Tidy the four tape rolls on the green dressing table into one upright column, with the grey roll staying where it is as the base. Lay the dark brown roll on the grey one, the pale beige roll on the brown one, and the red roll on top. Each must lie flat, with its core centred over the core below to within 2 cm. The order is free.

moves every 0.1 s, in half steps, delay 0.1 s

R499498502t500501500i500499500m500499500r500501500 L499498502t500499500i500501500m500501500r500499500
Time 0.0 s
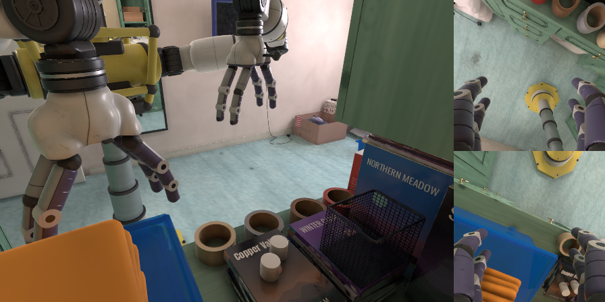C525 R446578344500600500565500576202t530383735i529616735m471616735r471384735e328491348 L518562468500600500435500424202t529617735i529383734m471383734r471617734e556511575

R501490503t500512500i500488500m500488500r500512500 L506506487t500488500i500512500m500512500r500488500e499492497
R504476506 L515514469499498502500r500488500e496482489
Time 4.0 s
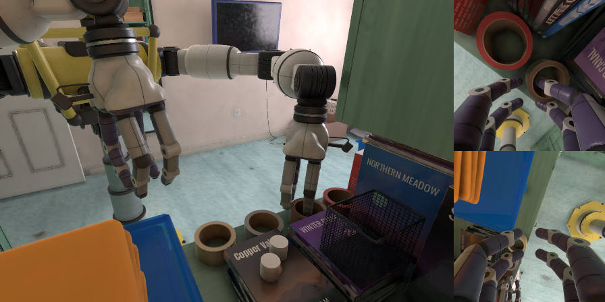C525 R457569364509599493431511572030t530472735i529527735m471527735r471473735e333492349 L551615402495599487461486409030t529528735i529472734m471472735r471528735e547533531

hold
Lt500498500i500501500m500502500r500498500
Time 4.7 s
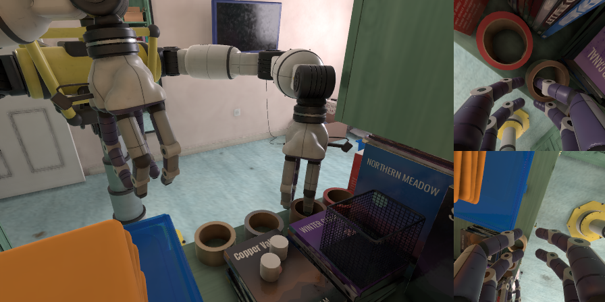C525 R457569364509599493431511572030t530472735i529527735m471527735r471473735e333492349 L551615402495599486461486409018t529521735i529477734m471478735r471522735e548533532

Lt500495500i500505500m500505500r500494500
Lt500495500i500505500m500505500r500494500
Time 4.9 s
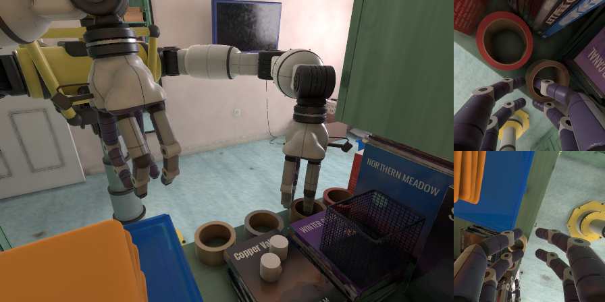C525 R457569364509599493431511572030t530472735i529527735m471527735r471473735e333492349 L551615402495599486461486409012t529518735i529480734m471481735r471518735e548533532

Lt500499500i500505500m500505500r500494500
Li500499500m500506500r500494500
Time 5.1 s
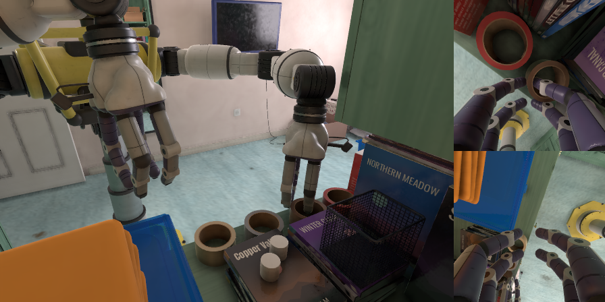C525 R457569364509599493431511572030t530472735i529527735m471527735r471473735e333492349 L551615402495599486461486409009t529516735i529482735m471484735r471515735e548533532

Li500499499m500506499r500495499
Lt500498499i500502499m500501499r500499499
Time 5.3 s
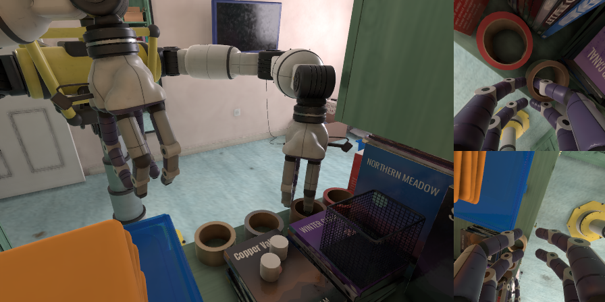C525 R457569364509599493431511572030t530472735i529527735m471527735r471473735e333492349 L551615403495599486461486409010t529517735i529482735m471487735r471511735e548533532

Lt500490496i500515495m500512495r500488495
Lt500482492i500527489m500523489r500477488
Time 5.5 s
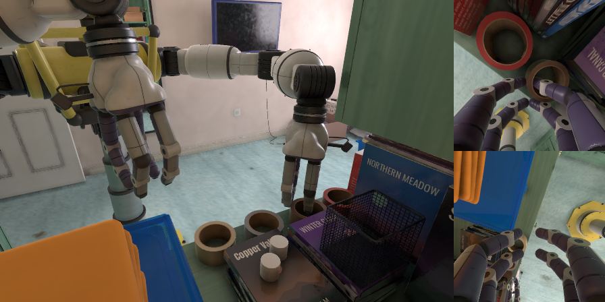C525 R457569364509599493431511572030t530472735i529527735m471527735r471473735e333492349 L551615402495599486461486409008t529516735i529482734m471488734r471511734e548533532

Lt500476489i500533484m500530484r500469484
hold
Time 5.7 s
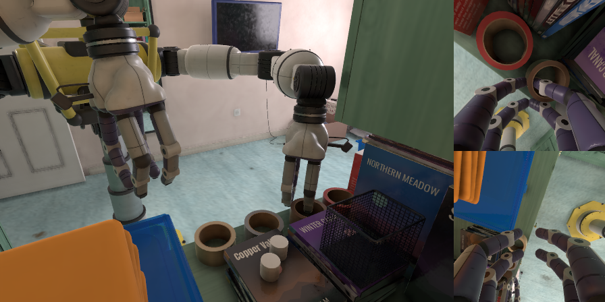C525 R457569364509599493431511572030t530472735i529527735m471527735r471473735e333492349 L551615403495599487461486409006t529515734i529484734m471490733r471509733e548533532

hold
L500498500
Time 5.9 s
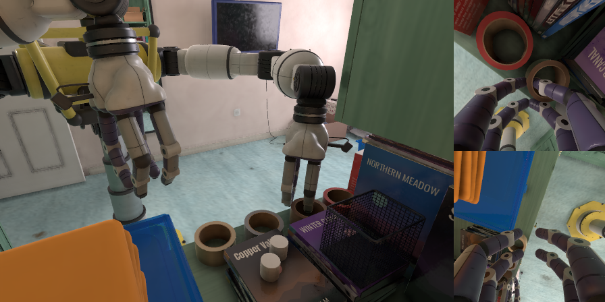C525 R457569364509599493431511572030t530472735i529527735m471527735r471473735e333492349 L551615403495599487461486409005t530515734i529484734m471490733r471509733e548533532

L499490502
L496480503
L490462502
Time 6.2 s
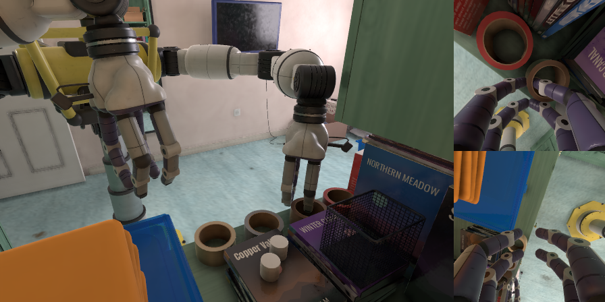C525 R457569364509599493431511572030t530472735i529527735m471527735r471473735e333492349 L551614403495599487461486409005t530515734i529484734m471490733r471509733e548532532

L482444500
Re502500501 L464434492e495462491
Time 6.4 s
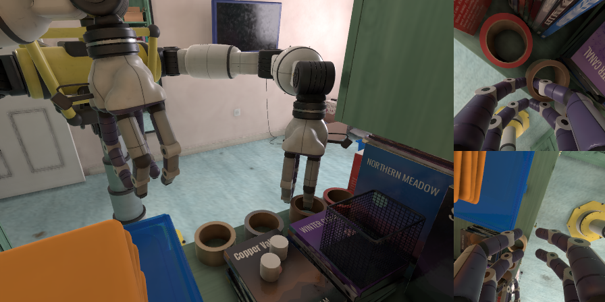C525 R457569364509599493431511572030t530472735i529527735m471527735r471473735e333492349 L550610403495599486461486409005t530514734i529484734m471490733r471509733e548530532

L444436482502500501500
L426450469
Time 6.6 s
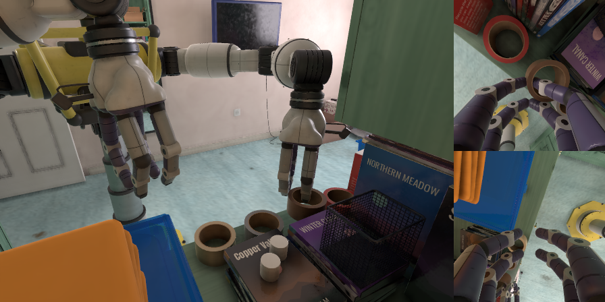C525 R457569364509599493431511572030t530472735i529527735m471527735r471473735e334492349 L545602402495599486461485409005t530514734i529484734m471490733r471509733e547525531

L414470461
L413488459504500502500
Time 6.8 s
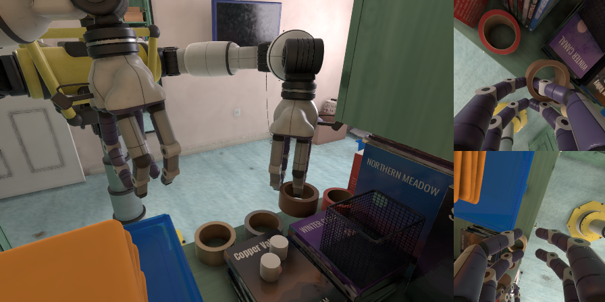C525 R457569364509599493431511572030t530472735i529527735m471527735r471473735e334492349 L537597398495599486461486409005t530514734i529484734m471490733r471509733e545524526

L420496459
L434504466
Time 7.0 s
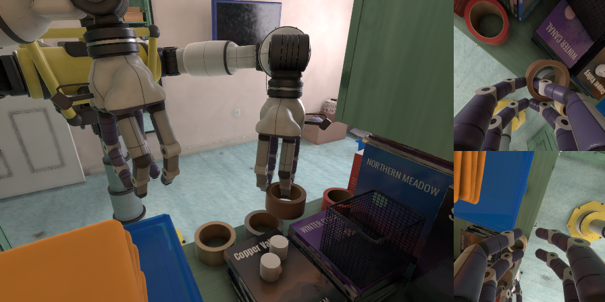C525 R457569364509599493431511572030t530472735i529527735m471527735r471473735e334492349 L528597394495599488462487409005t530514734i529484734m471490733r471509733e542523520

L449512476
L471512486
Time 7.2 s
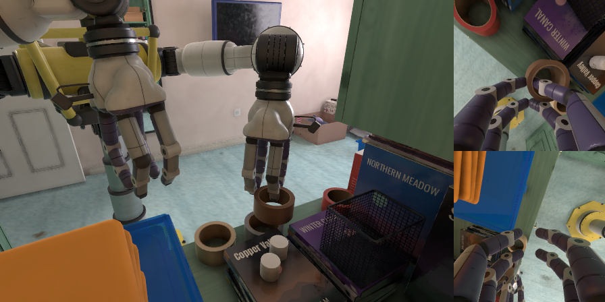C525 R457569364509599493431511572030t530472735i529527735m471527735r471473735e334492349 L521597391495599489462487409005t530514734i529484734m471490733r471509733e540523517

hold
hold
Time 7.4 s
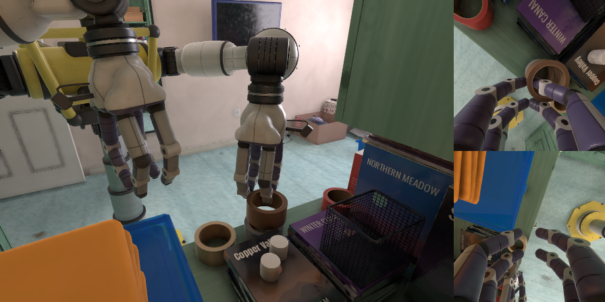C525 R457569364509599493431511572030t530472735i529527735m471527735r471473735e334492349 L519599390495599489462488408005t530514734i529484734m471490733r471509733e539524516

hold
hold
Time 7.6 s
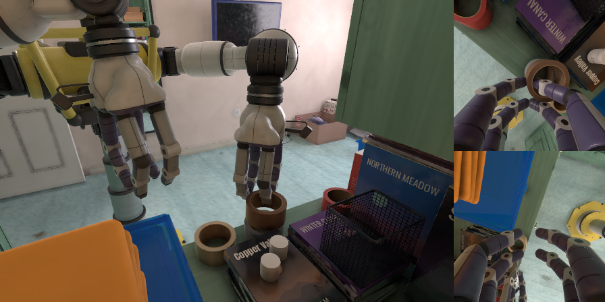C525 R457569364509599493431511572030t530472735i529527735m471527735r471473735e333492349 L519598390495599488462487409005t530514734i529484734m471490733r471509733e539524516

L498510499
L496520498
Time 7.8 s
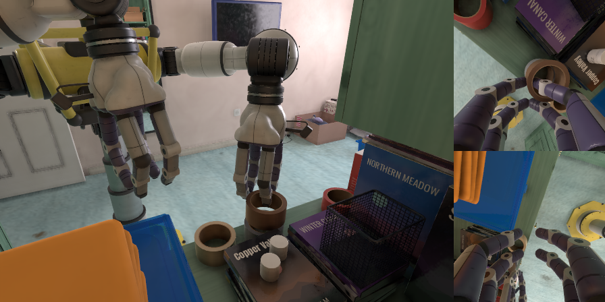C525 R457569364509599493431511572030t530472735i529527735m471527735r471473735e333492349 L519599390494599488462487409005t530514734i529484734m471490733r471509733e539524516

L495524497
L496518498
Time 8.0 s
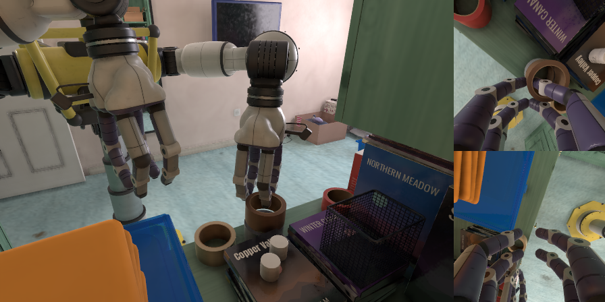C525 R457569364509599493431511572030t530472735i529527735m471527735r471473735e333492349 L518601389494599488462487409005t530514734i529484734m471490733r471509733e539526516

L498510499
hold
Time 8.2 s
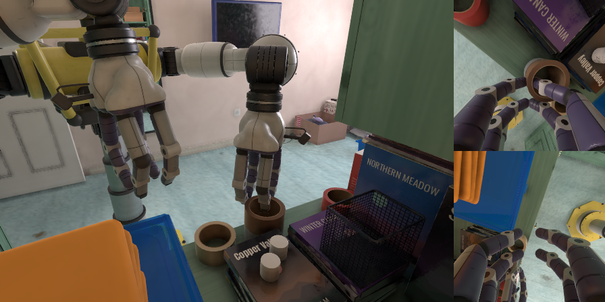C525 R457569364509599493431511572030t530472735i529527735m471527735r471473735e333492349 L518603389494599488462487409005t530514734i529484734m471490733r471509733e539526516

hold
hold
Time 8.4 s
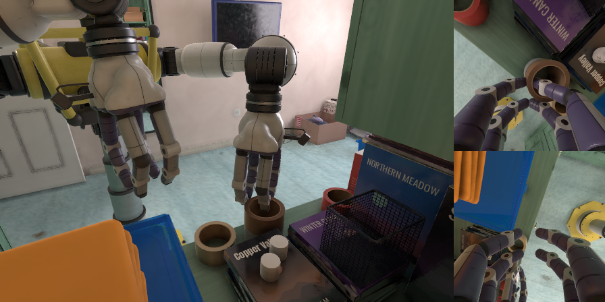C525 R457569364509599493431511572030t530472735i529527735m471527735r471473735e333492349 L518603389495599488462487409005t530514734i529484734m471490733r471509733e539526516

Lt500489495i500517493m500515493r500485493
L497502501t500499500i500501500m500501500r500499500
Lt500502500i500498500m500498500r500502500
L496500503t500504500i500496500m500496500r500504500
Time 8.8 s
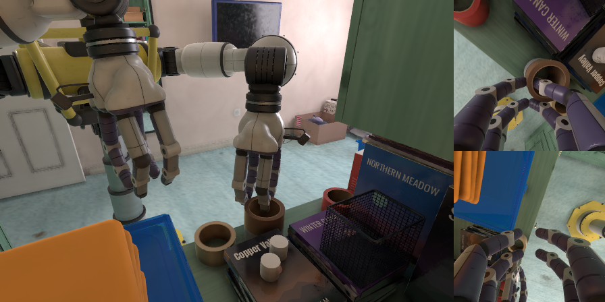C525 R457569364509599493431511572030t530472735i529527735m471527735r471473735e333492349 L518603389495599488462487409008t530516735i529483734m471488734r471510734e539526516

L497482501t500510500i500490500m500489500r500513500
L499458502500500500500t500514500i500486500m500486501r500515501
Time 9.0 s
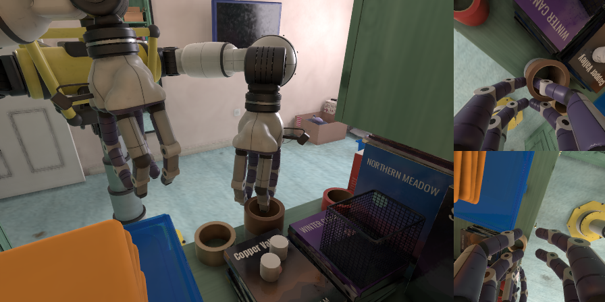C525 R457569364509599493431511572030t530472735i529527735m471527735r471473735e333492349 L517603390495599488462487409012t530518735i529481734m471486734r471512734e540526516

L511432505t500509500i500492500m500488501r500513501
L527424513500498500500t500503499i500498500r500507500
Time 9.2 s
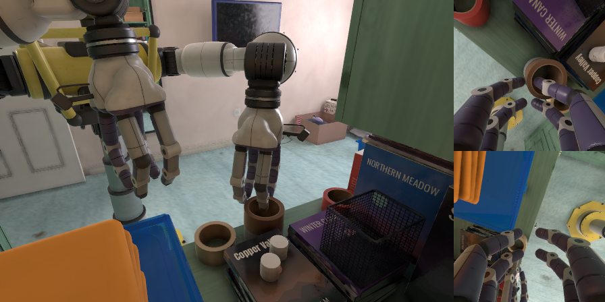C525 R457569364509599493431511572030t530472735i529527735m471527735r471473735e333492349 L517597390495599488461487409030t530528735i529472734m471477734r471523734e540522517

L558446523500492500500t500499500m500497500r500503500
R504502502498498499500 L585482536502488501500t500499500
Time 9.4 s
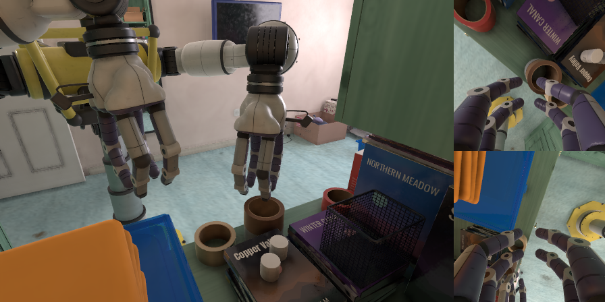C525 R457569364509599493431511572030t530472735i529527735m471527735r471473735e333492349 L521589391495599487463486408032t530529734i529471734m471473735r471526734e541519519

R520512509498494499500 L601504544502486501500r500501500e525496550
R539524521500490500500 L603510545500486500500
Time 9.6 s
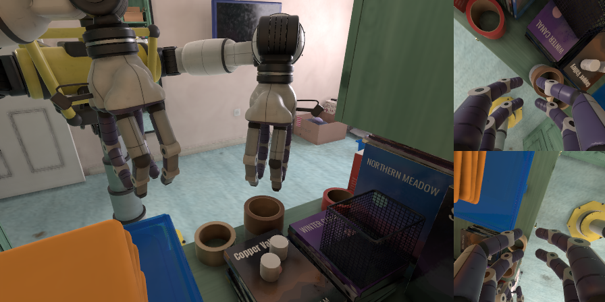C525 R458570364510599493431512571030t530472735i529527735m471527735r471473735e334493349 L531588395496599487467487407031t530528735i529472734m471473734r471527734e543519524

R558538532497482501500 L599508543500484500500
R571546536496476498500 L597510542500484500500
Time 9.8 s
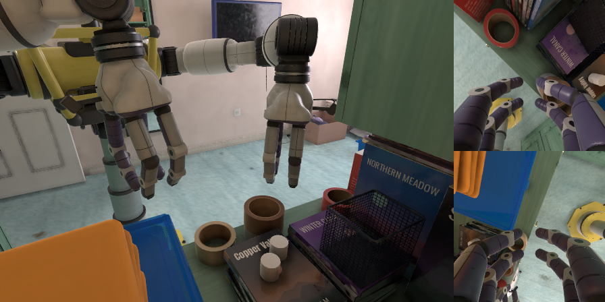C525 R463573367510599494428511568030t530472735i529527735m471528735r471473735e340495351 L542589400496599487472486405030t530528735i529472734m471472734r471527734e546520529

R574556540496470498500e567524521 L599510543500484500500
R572564539496468498500 L599510543499486497500
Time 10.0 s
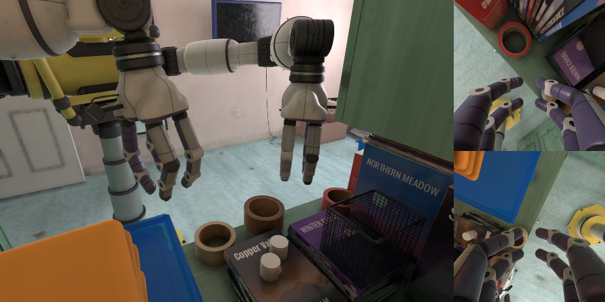C525 R471578371510599494421512560030t530472735i529528735m471528735r471473735e348498353 L552590405496599487478486403030t530528735i529472734m471472734r471528734e548521534

R564570533495472496500 L596514541499488497500
R553578528495476496500 L587522537499488497500
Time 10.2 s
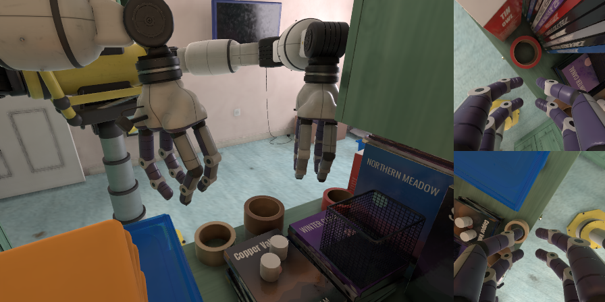C525 R478585375510599494414512550030t530472735i529528735m471528735r471473735e355501356 L563591409497599486483486403030t530528735i529472734m471472734r471528734e549521537

R534572516497486496500 L559538524499492497500
R517558510500494496500 L532546513
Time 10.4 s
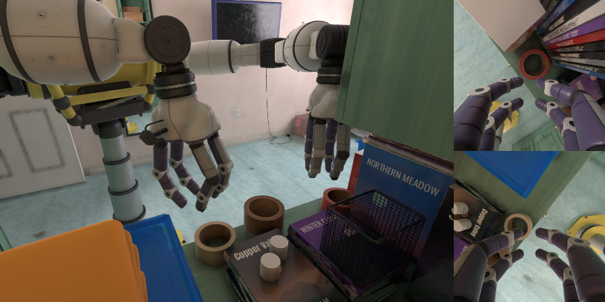C525 R483593378511599494411512543030t530472735i529528735m471528735r471473735e360506357 L571594413497599486487486402030t530528735i529472734m471472734r471528734e550523540

R505532503500498496500 L509532504
hold
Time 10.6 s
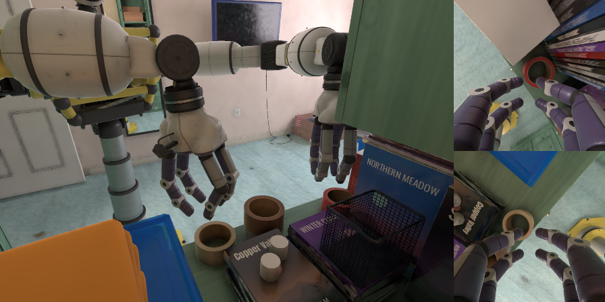C525 R485599378511599494410513542030t530472735i529528735m471528735r471473735e360508357 L574599414497599486487486402030t530528735i529472734m471472734r471528734e551526541

hold
L499498502501498498500
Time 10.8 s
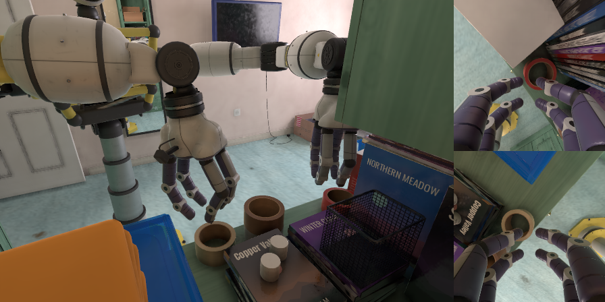C525 R485599378512599494410514542030t530472735i529528735m471528735r471473735e360508357 L574599414498599486487486402030t530528735i529472734m471472734r471528734e551525541

hold
hold
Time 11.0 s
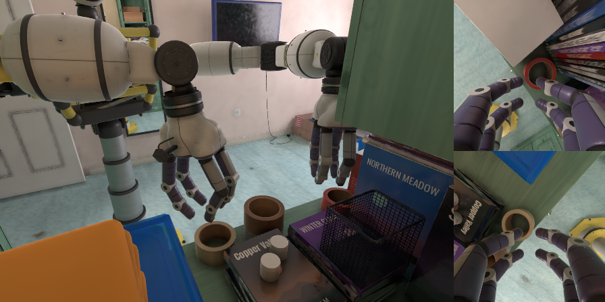C525 R485599378513599494410514542030t530472735i529528735m471528735r471473735e359508357 L574599414499599486488486402030t530528735i529472734m471472734r471528734e551525541

R500520500 L499520502
R501540498 L501540503
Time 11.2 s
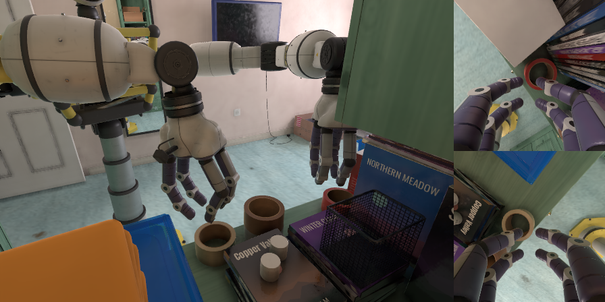C525 R485599378513599494410514542030t530472735i529528735m471528735r471473735e360509356 L574599414499599486488486402030t530528735i529472734m471472734r471528734e551526541

R501558498 L503558504
R501558498 L502558501
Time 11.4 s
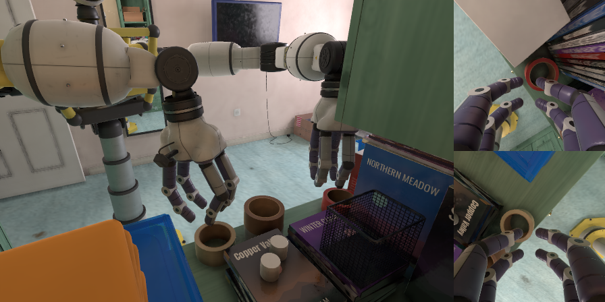C525 R485605378512599494410514542030t530472735i529528735m471528735r471473735e360512356 L574605414499599486488486402030t530528735i529472734m471472734r471528734e551528541

R500548500 L499548502
R500536500 L500536500
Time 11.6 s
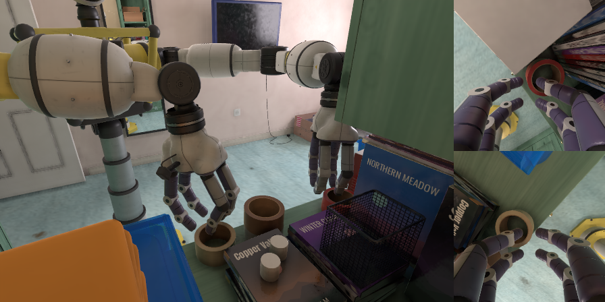C525 R485611378512599494410514542030t530472735i529528735m471528735r471473735e361515356 L574611414498599486488486402030t530528735i529472734m471472734r471528734e551531541

R499520502 L500524500
R499506502
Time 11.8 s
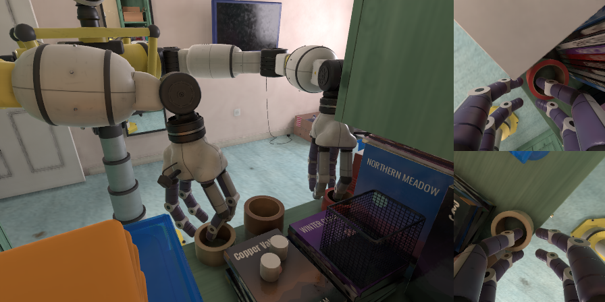C525 R485615378512599494410514542030t530472735i529528735m471528735r471473735e361516356 L574615414498599486488486402030t530528735i529472734m471472734r471528734e551532541

hold
hold
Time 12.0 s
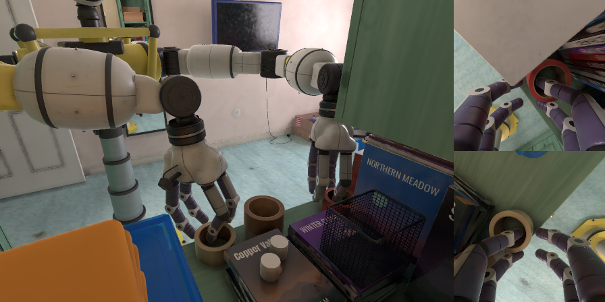C525 R485615378513599494410514542030t530472735i529528735m471528735r471473735e360516356 L574615414498599486488486402030t530528735i529472734m471472734r471528734e551532542

Rt500505500i500495500m500495500r500506500 Lt500495500i500504500m500505500r500495500
hold
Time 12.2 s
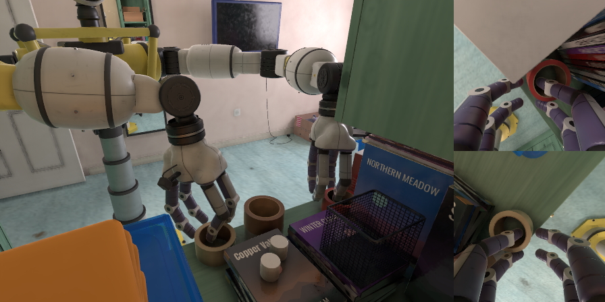C525 R485615378513599494410514542030t530472735i529527735m471528735r471473735e360516356 L574615414499599486488486402030t530528735i529472734m471472734r471528734e551532542

Rt500505500i500494500m500494500 Lt500495500i500505500m500505500
Rt500505500i500494500m500494500r500506500 Lt500495500i500505500m500505500r500495500
